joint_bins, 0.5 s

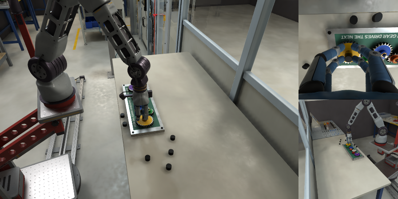R joints 42 27 122 0 31 -119, 613 -303 915, 0 0 -100, 21 98 0, 14, tips 19 -15 146, 18 15 147, -18 17 147, -18 -17 147. Torso joints 430. Base. Camera 358 -970 1548, 33 73 -60, 91 -41 0

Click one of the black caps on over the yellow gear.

128 130 128 128 126 128 0 128 144 121 128 105 116 128 113 119 128 143 118 128 128 128 128
